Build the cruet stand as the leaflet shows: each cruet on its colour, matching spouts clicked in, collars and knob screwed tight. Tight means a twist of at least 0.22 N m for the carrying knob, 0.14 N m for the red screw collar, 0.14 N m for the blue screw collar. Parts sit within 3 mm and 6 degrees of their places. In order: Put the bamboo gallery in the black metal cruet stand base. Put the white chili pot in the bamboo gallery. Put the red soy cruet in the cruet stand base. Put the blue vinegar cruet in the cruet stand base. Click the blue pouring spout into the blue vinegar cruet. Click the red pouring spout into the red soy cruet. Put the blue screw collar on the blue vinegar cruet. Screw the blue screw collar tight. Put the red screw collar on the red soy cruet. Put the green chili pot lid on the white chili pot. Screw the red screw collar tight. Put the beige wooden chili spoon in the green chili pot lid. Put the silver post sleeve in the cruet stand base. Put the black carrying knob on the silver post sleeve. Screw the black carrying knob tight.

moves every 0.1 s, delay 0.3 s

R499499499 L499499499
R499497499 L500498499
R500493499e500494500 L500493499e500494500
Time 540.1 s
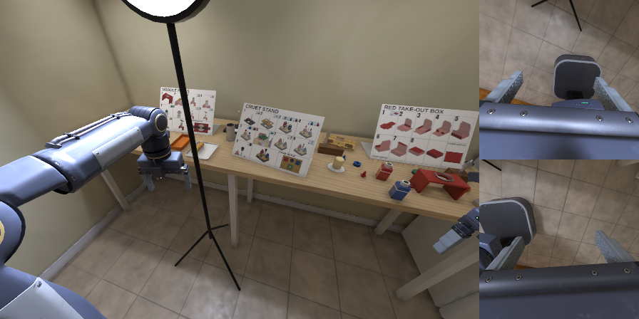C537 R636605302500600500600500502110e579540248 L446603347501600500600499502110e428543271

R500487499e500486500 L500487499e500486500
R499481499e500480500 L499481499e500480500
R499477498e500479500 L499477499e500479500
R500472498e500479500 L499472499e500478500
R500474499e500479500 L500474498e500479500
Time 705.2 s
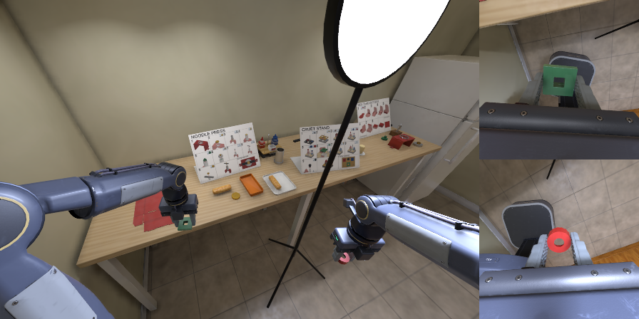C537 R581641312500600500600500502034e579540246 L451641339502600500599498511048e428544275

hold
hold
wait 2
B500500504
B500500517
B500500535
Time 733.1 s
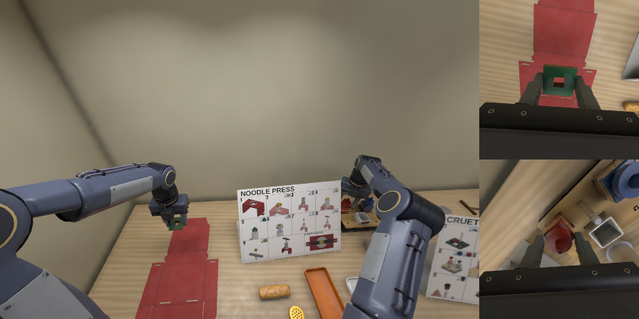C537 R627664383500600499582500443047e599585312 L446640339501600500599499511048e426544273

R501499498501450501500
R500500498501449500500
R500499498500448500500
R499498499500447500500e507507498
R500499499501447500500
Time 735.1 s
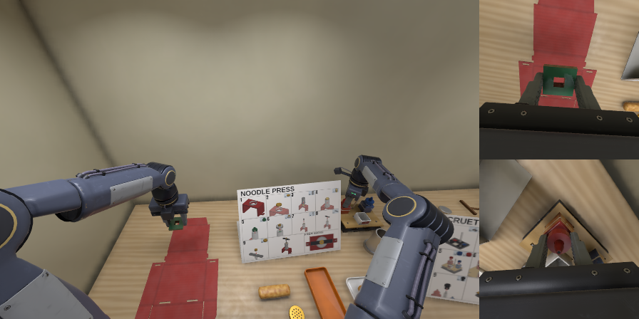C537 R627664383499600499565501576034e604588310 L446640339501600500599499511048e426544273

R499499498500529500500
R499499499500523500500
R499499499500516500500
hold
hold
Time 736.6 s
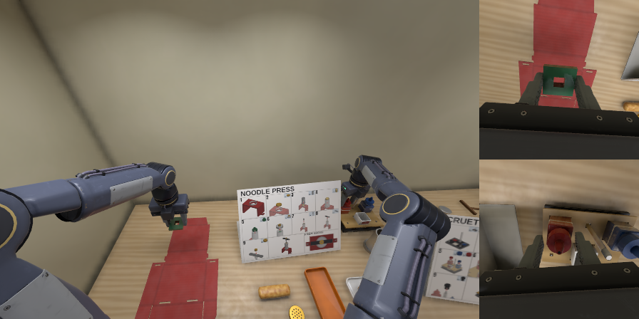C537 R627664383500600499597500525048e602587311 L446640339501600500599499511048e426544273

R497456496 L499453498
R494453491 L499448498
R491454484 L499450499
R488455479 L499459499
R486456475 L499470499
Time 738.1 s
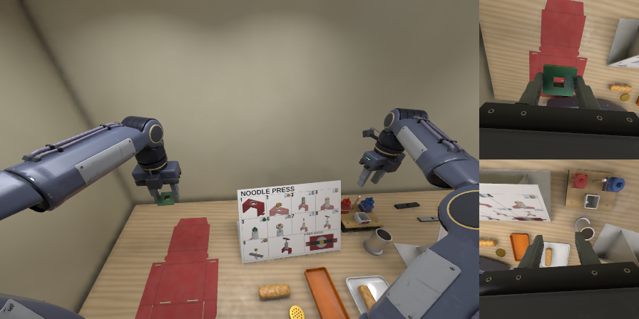C537 R614608360500600500597500525048e594555285 L446606339501600500599499511048e426542263

hold
hold
hold
R500500499
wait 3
B499500500
B494501500
B487501500
R499498496 B479502500
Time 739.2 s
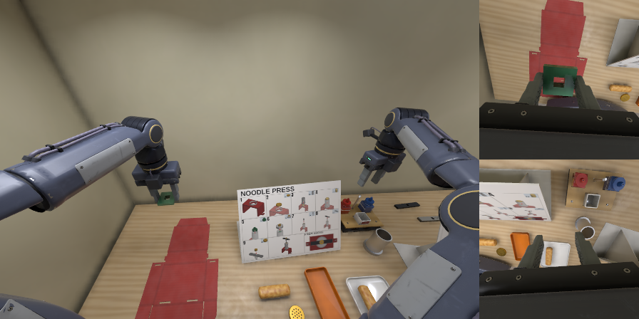C537 R615609360500600499597500525048e594555285 L446607339501600500599499511048e426542263

B471503500
B464503499
B458504499
B453504499
B447505500
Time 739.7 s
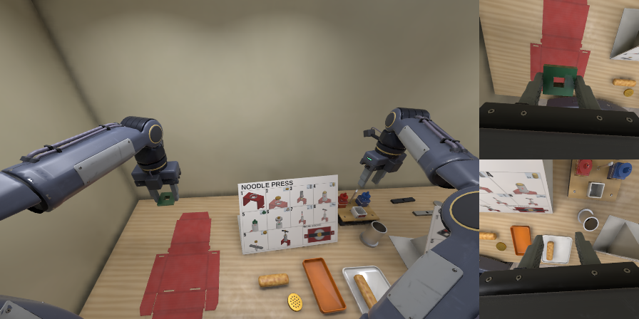C537 R615609360500600499597500525048e594555284 L446607338501600500599499511048e426541262

B442505500
B438506499
B435506499
B431507499
B430507499
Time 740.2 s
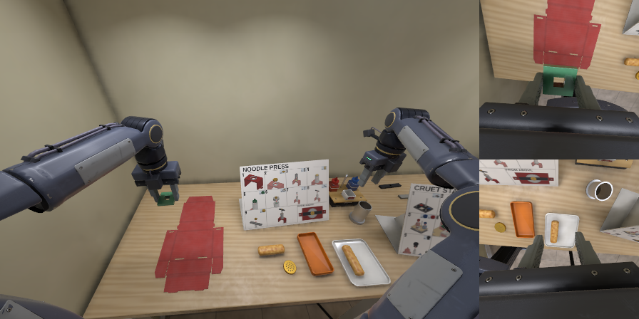C537 R615609360500600499597500525048e594555288 L446606339501600500599499511048e426542266

B429507499
B429506499
B429506499
B430506499
B433506499
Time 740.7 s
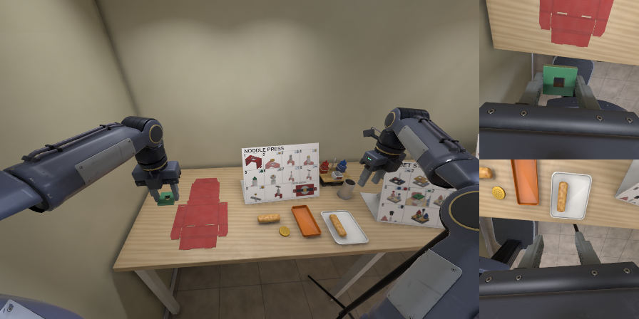C537 R615609360500600499597500525048e594555289 L446606339501600500599499511048e426542267

B434506499
B438506500
B441506500
B448505499
L500500500 B454504499
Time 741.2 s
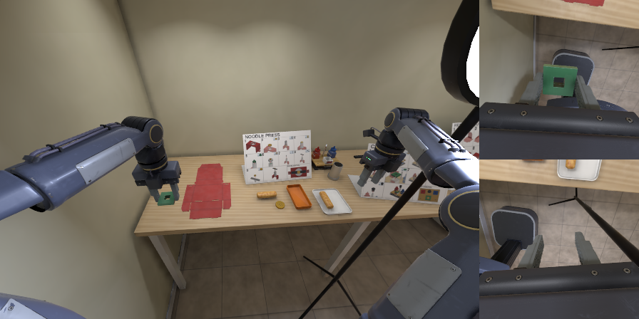C537 R615609360500600499597500525048e594555289 L446607339501600500599499511048e426542267

B458504499
B465503500
B472503500
B479502500
B485501500
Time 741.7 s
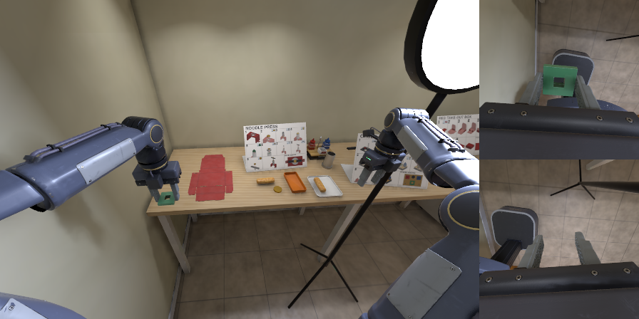C537 R614609361500600499597500525048e594555288 L446606339501600500599499511048e426542266

B493501500
B498499500
B501495500
B501491500
B501487499
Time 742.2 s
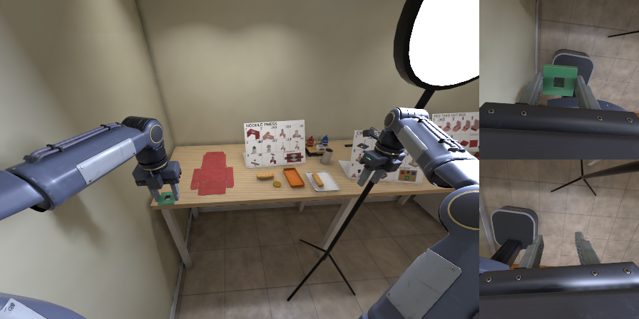C537 R614609361500600500597500525048e594555286 L446606339501600501599499511048e426542264

B501483499
B502478500
B502474500
B502470500
B502466499
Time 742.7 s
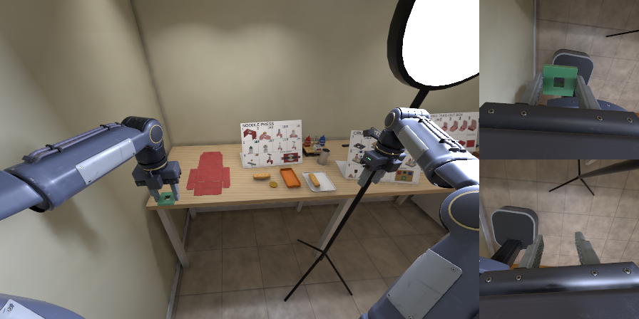C537 R615608360500600499597500525048e593555285 L446607339501600500599499511048e425542263

B503462499
B503459499
B503455500
B503453500
B504449499
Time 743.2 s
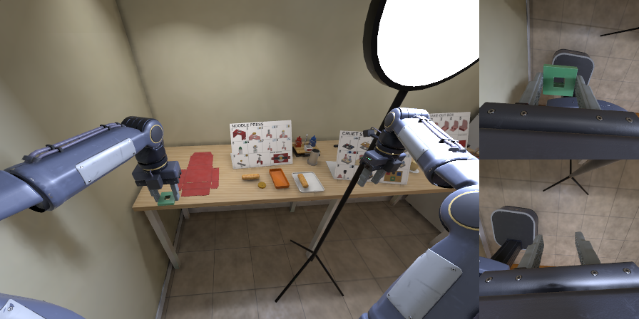C537 R615609360500600499597500525048e594555285 L446607339501600500599499511048e426542263

B504445499
B504442499
B504440499
B504437499
B504435499
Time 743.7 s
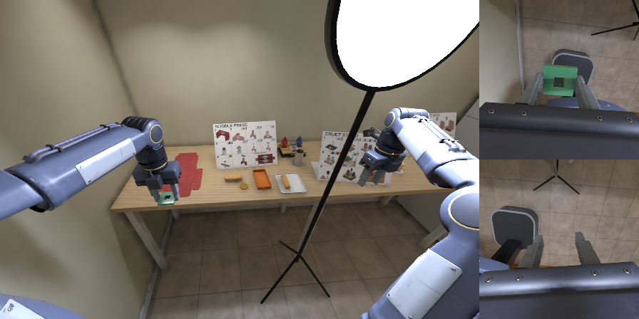C537 R615609360500600499597500525048e591555284 L446607339501600500599499511048e423542263

B504433499
B505433499
B505429499
B505428499
B505426499
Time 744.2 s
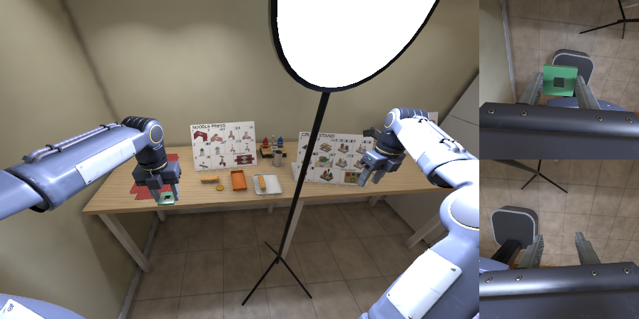C537 R615609360500600499597500525048e590555285 L446607339501600500599499511048e422542263

B505426499
B505424499
B505425499
B505423499
B505427498
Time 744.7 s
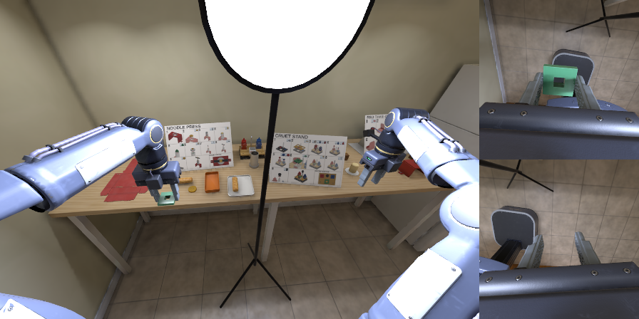C537 R614609360500600499597500525048e594555285 L446606339501600500599499511048e426542263

B505425498
B505425499
B505425499
B505428499
B505428499
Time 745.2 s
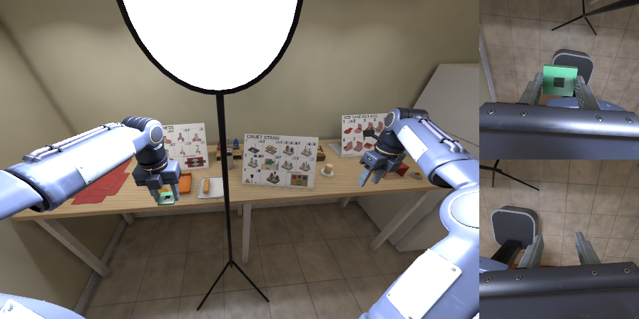C537 R615608360500600499597500525048e595555285 L446607339501600500599499511048e427542263

B505430499
B505431499
B505434499
B504437499
B504438499
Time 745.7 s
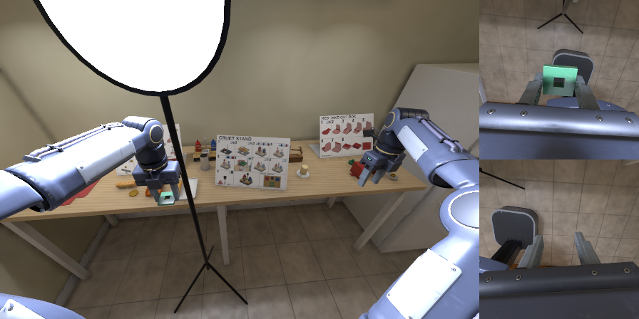C537 R615609360500600499597500525048e590555285 L446607339501600500599499511048e422542263

B504442499
B504444499
B504448499
B503451499
B503453500
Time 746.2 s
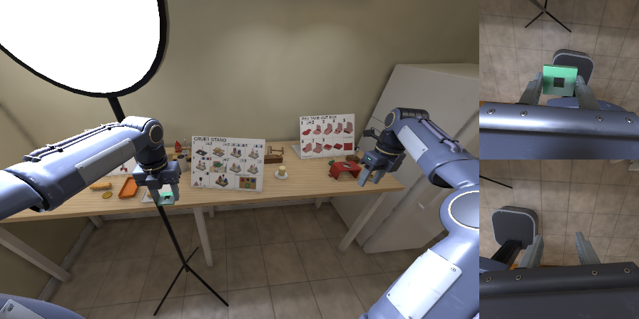C537 R614609360500600499597500525048e591555285 L446606339501600500599499511048e423542263

B503457500
B503460499
B502464499
B502468500
B502472500
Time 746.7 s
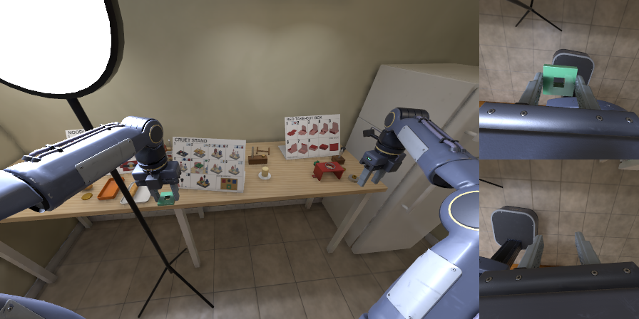C537 R614609360500600499597500525048e591555285 L446606339501600500599499511048e423542263

B502475500
B502480500
B501485499
B501488499
B500492500
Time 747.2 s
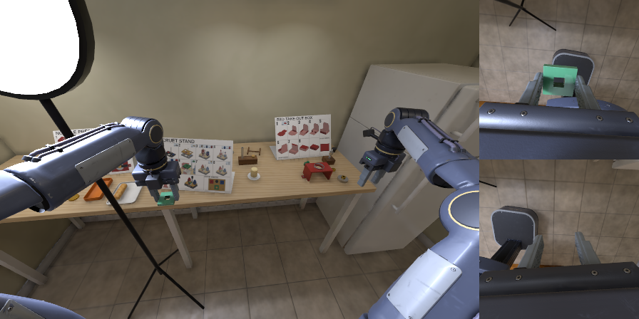C537 R614609360500600499597500525048e592555285 L446606339501600500599499511048e424542263

hold
B504499500
B513498500
B523496500
B531494500
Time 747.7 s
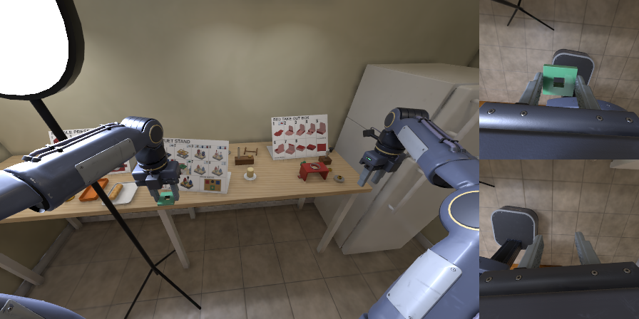C537 R614609360500600499597500525048e594555285 L446606339501600500599499511048e426542263

B539492500
B547490500
B554489500
B558488500
B562487501
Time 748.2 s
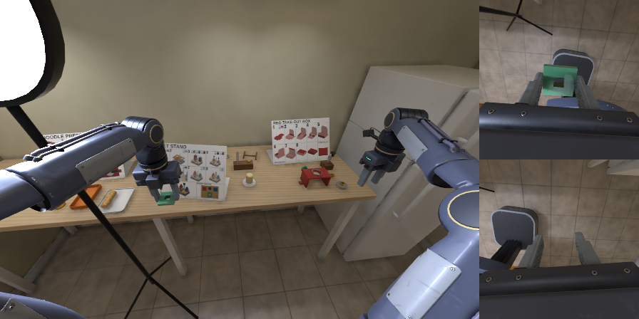C537 R615608361500600500597500525048e594555283 L446606339501600501599499511048e426542262

B567486501
B567486500
B566486500
B566486500
B561487500
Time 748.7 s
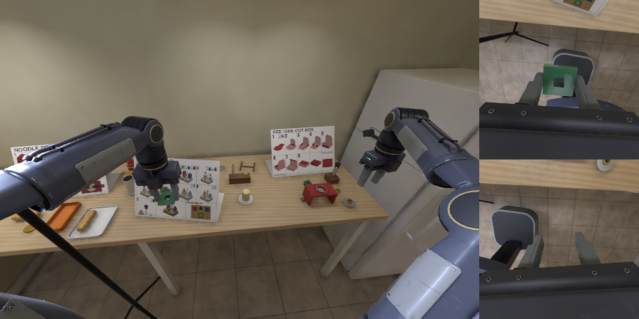C537 R615609360500600499597500525048e593555281 L446607339501600500599499511048e425542259

B558488500
B554489500
B547491500
B539492500
B530494500
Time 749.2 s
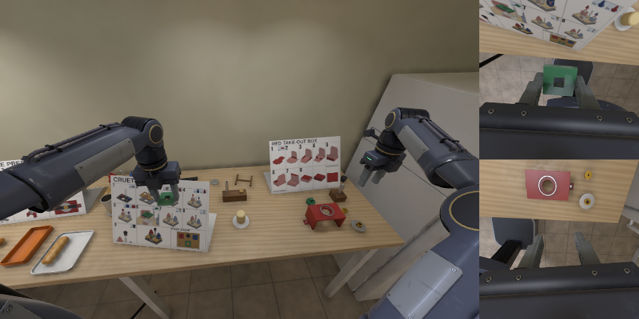C537 R615609360500600499597500525048e594555284 L446606339501600500599499511048e426541263

B521495500
B511497500
hold
hold
hold
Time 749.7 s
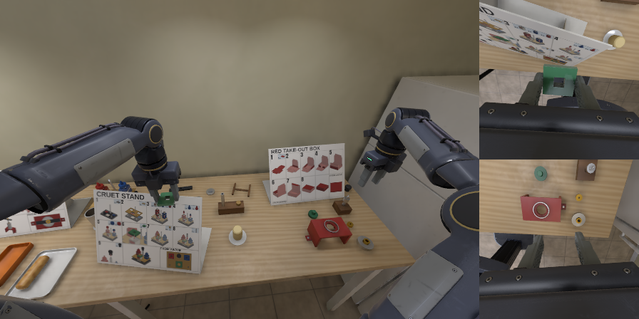C538 R615609360500600499597500525048e594555283 L446607338501600500599499511048e426541261

hold
hold
hold
hold
hold
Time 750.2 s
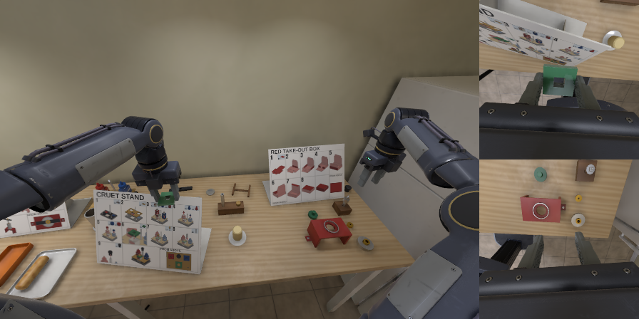C537 R615609360500600499597500525048e594555285 L446607339501600500599499511048e426542263

B507503500
B520509500
B534516500
B543521500
B549523500
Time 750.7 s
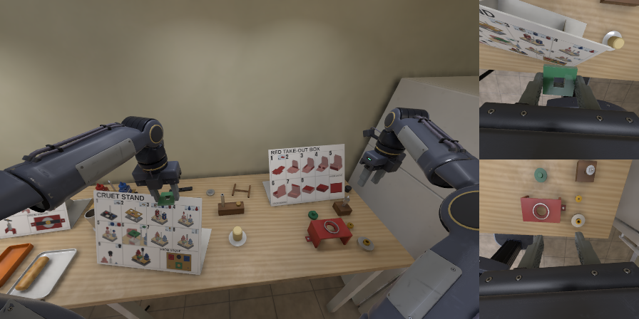C537 R614608361500600500597500525048e594555285 L446606340501600501599499511048e426542264

B549523500
B543520500
B534516500
B519509500
hold
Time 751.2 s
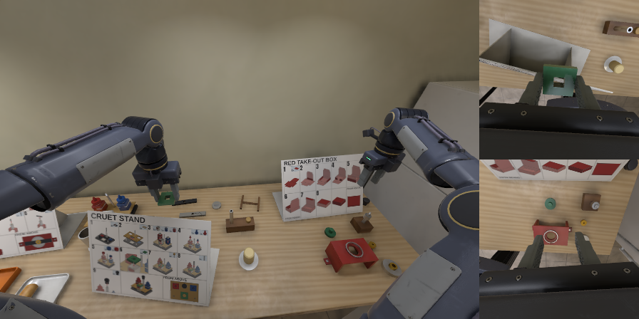C537 R615609360500600499597500525048e596555282 L446607339501600500599499511048e428542260

hold
hold
hold
hold
hold
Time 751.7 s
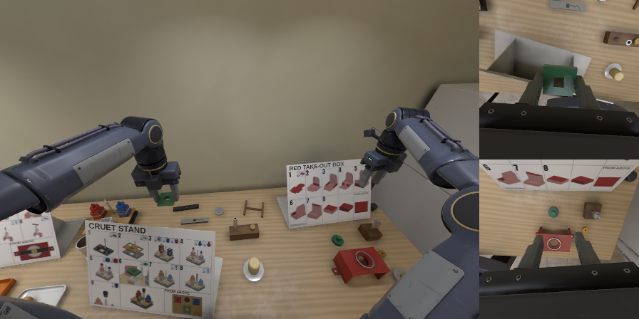C537 R615608360500600500597500525048e594555285 L446606339501600501599499511048e426541263

hold
L490503501
L478508504
L465513507501500499500
L456516508502500499500
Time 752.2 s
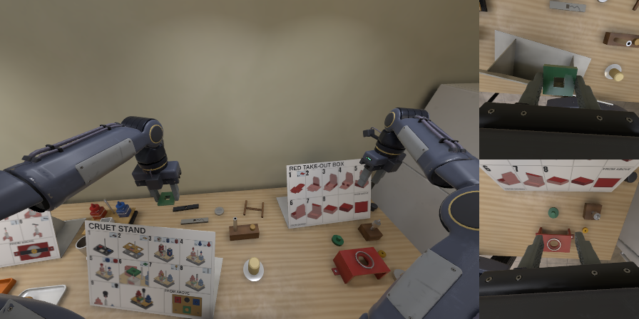C537 R614609360500600499597500525048e594555285 L444607339501600500599499511048e426542263

R499499499 L452517510502500499500
L452517511
L453518510501500499500
L453518509502499499500
L452517509
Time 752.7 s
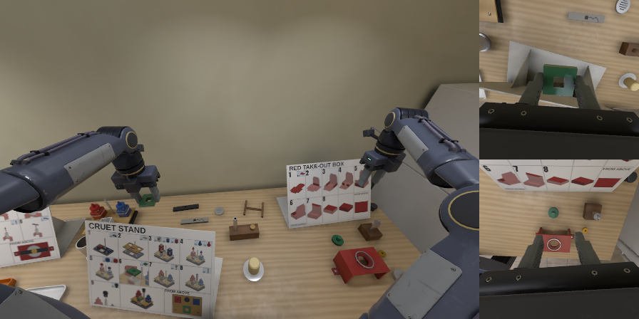C537 R615609360500600499597500525048e594555285 L424615344503600502599497511048e424543265

L451518509502500500500
L452518510502500499500
L452518510
L451518510502500499500
L452518510
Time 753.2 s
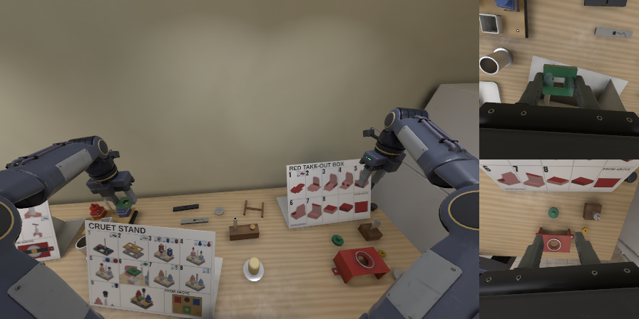C537 R615609360500600499597500525048e594555285 L398625349505600504599495511048e420547273

L453517510
L454517510502500500500
L454521510502499499500
L456526510502499499500
L464534508502500499500
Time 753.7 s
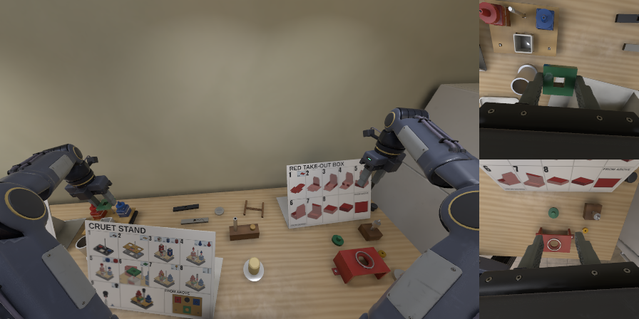C537 R615609360500600499597500525048e594555285 L372635355507600506599493511048e411557286

L474541505
L486543503502500500500
L494541501
L499530499
L501518499
